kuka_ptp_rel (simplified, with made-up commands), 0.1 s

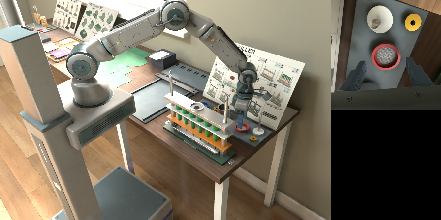R joints 47 61 -7 77 9 42 18, 447 -474 62, 0 0 -100, -96 -26 0, 69. Torso joints 540. Base. Camera -469 -913 832, 59 57 -58, 66 -75 -7

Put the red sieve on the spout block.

PTP_REL {A1 0.05, A2 1.23, A3 0.08, A4 -0.65, A5 0.10, A6 -0.57, A7 -0.02}
